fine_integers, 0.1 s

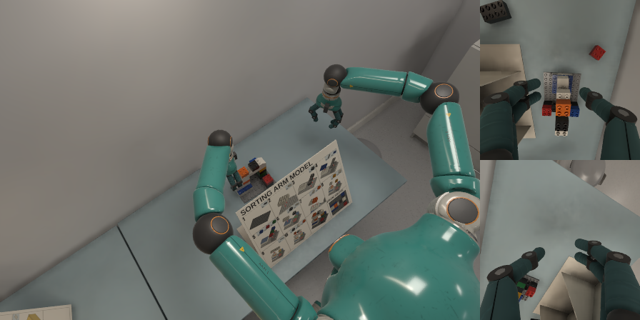R 562 -324 973, 0 0 -100, -87 -49 0, 46, tips 0 -32 145, 12 31 147, -12 31 146. L 602 105 963, 1 0 -100, 100 -7 1, 59, tips 0 39 145, 12 -38 146, -12 -38 147. Base. Camera 123 304 1932, 45 -24 -86, -60 -80 -9
56181,-32376,97339,-27099,15807,23,4555,0,-3200,14496,1152,3074,14678,-1151,3055,14632,60219,10490,96302,22925,21417,52,5950,0,3908,14543,1151,-3751,14648,-1152,-3753,14686,0,0,0

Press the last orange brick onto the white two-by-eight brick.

56164,-32398,97301,-27104,15811,28,4529,0,-3207,14492,1151,3064,14685,-1152,3067,14626,59834,14479,95987,22755,21639,-3,10175,0,6035,14543,1152,-6180,14650,-1152,-6182,14686,-4,-2,0
